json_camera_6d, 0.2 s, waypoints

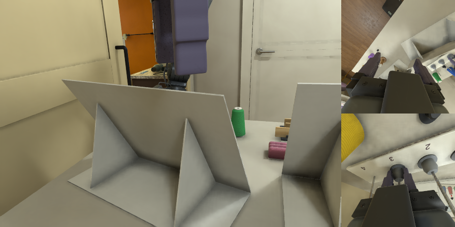R -1 66 815, -13 99 -1, 86 11 -50, 31. L 7 -63 269, 6 95 31, -21 -29 93, 94. Base. Camera 355, -6 -95 -31
{"right": {"position": [-0.001, 0.066, 0.815], "rotation": [0.497, 0.080, 0.864, 0.857, 0.109, -0.504], "gripper": 0.031}, "left": {"position": [0.007, -0.063, 0.269], "rotation": [-0.976, 0.123, -0.178, -0.207, -0.294, 0.933], "gripper": 0.094}, "base": [0.000, 0.000, 0.000]}

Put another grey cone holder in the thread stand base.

{"right": {"position": [-0.001, 0.067, 0.815], "rotation": [0.497, 0.080, 0.864, 0.857, 0.109, -0.504], "gripper": 0.058}, "left": {"position": [0.007, -0.063, 0.269], "rotation": [-0.976, 0.123, -0.178, -0.207, -0.294, 0.933], "gripper": 0.094}, "base": [0.000, 0.000, 0.000]}
